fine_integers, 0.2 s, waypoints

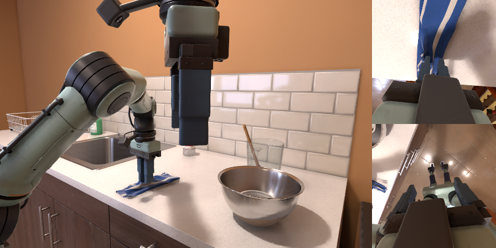R 296 24 273, 0 0 -100, 0 -100 0, 94. L 228 456 37, 0 0 -100, 65 -76 0, 20. Camera 258 -250 317, 14 98 -15, 99 -14 1
29638,2389,27288,-31415,4,0,9400,22788,45645,3692,-29489,-10832,-79,2032

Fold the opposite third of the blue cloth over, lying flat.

29652,2425,27283,-31413,5,-4,9400,22221,45643,2587,-29517,-10850,50,2882
